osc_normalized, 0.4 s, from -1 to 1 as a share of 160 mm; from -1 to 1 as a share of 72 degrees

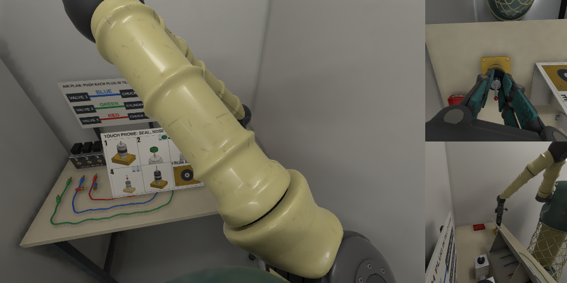R 498 -498 149, 1 0 -100, 74 67 1, 20. Base. Head -40 40. Camera 116 -55 737, 59 -49 -64, -64 -77 0

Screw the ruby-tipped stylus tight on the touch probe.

[-0.002, 0.005, -0.009, -0.001, 0.001, 0.525, 0.49, 0.000, 0.000, 0.000, 0.000, 0.000]
